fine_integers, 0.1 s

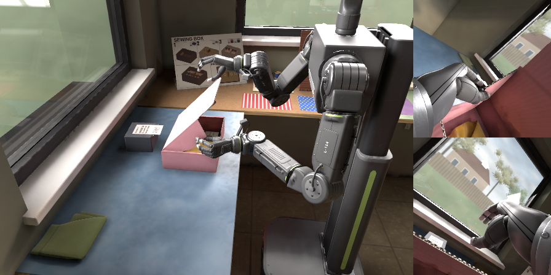R 509 -59 313, 74 3 -67, 67 0 75, 42, tips 12 12 105, 18 67 105, 3 66 105, -11 67 102, -23 69 91. L 498 130 137, 94 -35 0, -35 -94 1, 1, tips 13 -30 105, 19 -44 106, 4 -44 105, -11 -40 102, -23 -40 92. Base. Camera 295 1093 753, 15 -84 -52, -98 -17 -1
50852,-5912,31255,17215,17414,7988,4190,1231,1203,10458,1755,6679,10520,350,6627,10526,-1078,6744,10240,-2325,6855,9134,49777,12971,13706,20226,-3542,20298,97,1292,-3029,10459,1854,-4350,10595,371,-4423,10470,-1078,-3979,10189,-2331,-4003,9204,0,0,0

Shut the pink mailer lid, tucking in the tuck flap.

50891,-4358,30289,17173,17493,7875,4192,1235,1148,10471,1778,6679,10521,354,6661,10501,-1075,6760,10242,-2325,6858,9132,49777,12938,13666,20222,-3571,20289,0,1306,-3431,10354,1729,-3916,10415,375,-4258,10397,-1046,-3920,10166,-2341,-4042,9203,-21,-10,2
